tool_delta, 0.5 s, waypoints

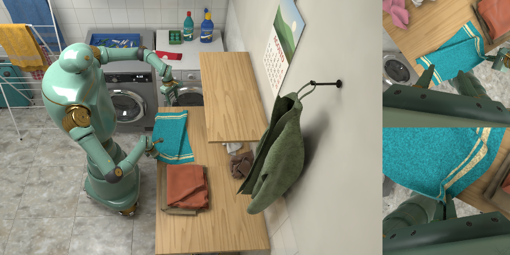R -178 1567 962, 19 97 18, 69 0 -73, 3. L -69 1310 1205, 20 97 -17, -66 1 -75, 56. Base. Camera 2450, 3 80 60, 100 -3 0

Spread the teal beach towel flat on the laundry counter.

R501500499500501499498 L500499509500500499500 B500500500
